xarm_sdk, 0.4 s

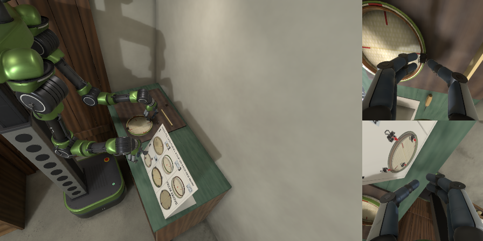R 352 -339 98, 0 0 -100, -79 -61 0, 13, tips 0 -15 145, 12 15 147, -12 15 147. L 559 -37 64, -10 -1 -99, 99 8 -10, 19, tips 0 18 144, 12 -18 146, -12 -18 146. Base. Camera 253 -890 1035, 38 56 -74, 88 -47 10
right.set_servo_cartesian([351.8, -338.5, 97.9, 179.8, -0.2, -52.6])
right.set_gripper_position(88)
right.move_thumb(0.0, -15.3, 145.1)
right.move_index(11.5, 15.0, 146.8)
right.move_middle(-11.5, 14.6, 146.5)
left.set_servo_cartesian([559.0, -37.1, 64.2, -174.1, -0.1, 94.6])
left.set_gripper_position(127)
left.move_thumb(0.0, 17.7, 144.3)
left.move_index(11.5, -18.3, 146.4)
left.move_middle(-11.5, -18.1, 146.2)
base.move(0.0, 0.0, 0.0)

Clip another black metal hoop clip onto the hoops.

right.set_gripper_position(92)
right.move_thumb(0.0, -16.2, 146.0)
right.move_index(11.5, 14.7, 146.1)
right.move_middle(-11.5, 14.5, 146.6)
left.set_servo_cartesian([611.5, -4.3, 79.9, -175.1, 0.1, 93.4])
left.set_gripper_position(178)
left.move_thumb(0.0, 22.2, 145.3)
left.move_index(11.5, -21.6, 146.4)
left.move_middle(-11.5, -21.4, 146.2)
base.move(0.1, 0.0, 0.0)
